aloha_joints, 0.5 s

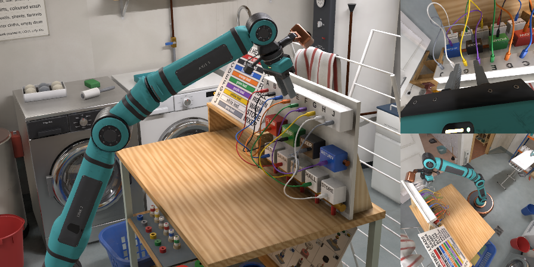R joints 32 19 44 5 94 -22, 741 -409 410, 38 -13 -92, 17 98 -7, 29. Camera -380 -1627 932, 50 78 -37, 83 -56 -4
[0.567, 0.331, 0.763, 0.091, 1.640, -0.388, 0.27]

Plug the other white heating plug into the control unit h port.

[0.420, 0.158, 0.944, 0.093, 1.578, -0.232, 0.76]
